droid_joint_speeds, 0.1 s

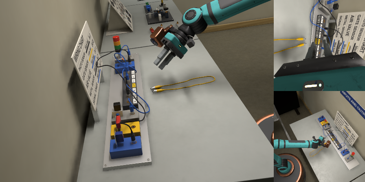R joints 36 -10 122 56 37 6, 612 -265 133, 79 5 -61, 60 17 78, 25. Camera 1005 703 627, -24 -83 -50, -93 35 -14

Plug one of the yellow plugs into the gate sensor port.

[-0.01, -0.01, -0.03, -0.23, 0.05, 0.89, 0.77]
